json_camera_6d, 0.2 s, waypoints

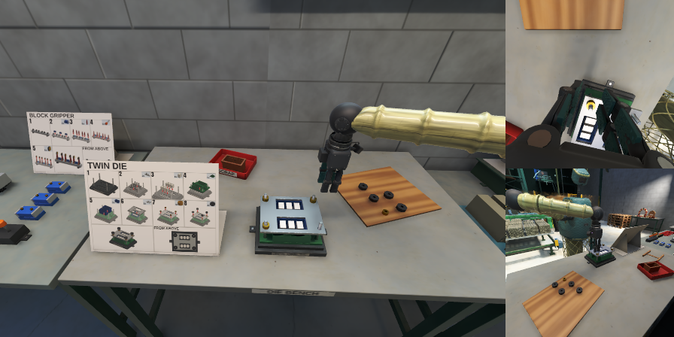R 251 48 730, -1 79 62, -3 62 -79, 36. Base. Camera 659, 0 -79 -62
{"arm": {"position": [0.251, 0.048, 0.730], "rotation": [0.999, 0.026, -0.024, -0.035, 0.617, -0.786], "gripper": 0.036}, "base": [0.000, 0.000, 0.000]}

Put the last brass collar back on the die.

{"arm": {"position": [0.309, 0.057, 0.740], "rotation": [1.000, 0.018, -0.024, -0.031, 0.617, -0.787], "gripper": 0.039}, "base": [0.001, 0.000, 0.000]}
